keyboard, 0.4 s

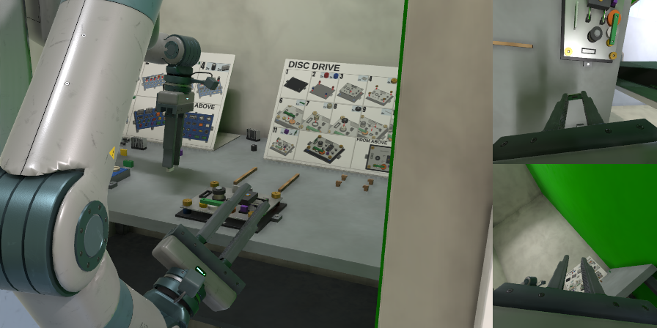R 11 343 852, 54 -46 71, 72 69 -10, 30. L -175 435 1331, -10 98 -15, -21 -17 -96, 33. Base. Camera 512, 0 31 95, 100 -1 0

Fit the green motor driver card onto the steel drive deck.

R> d1 L> d50 f8 s51 i5 e8 l4 x10
